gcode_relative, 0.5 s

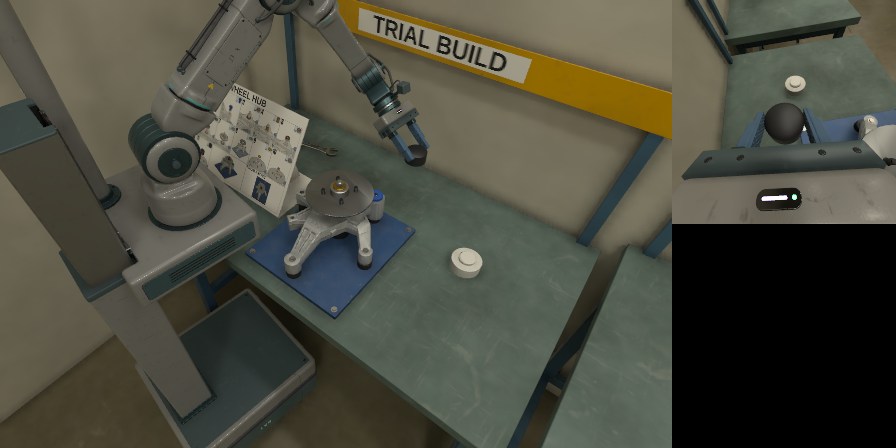R 589 -242 237, 5 -78 -62, -100 -6 -1, 54. Base. Camera -145 -734 882, 46 50 -73, 74 -67 1

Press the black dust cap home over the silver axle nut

G91 G1 X-93.5 Y60.0 Z28.1 A0.1 B0.4 C-5.4 S44.8
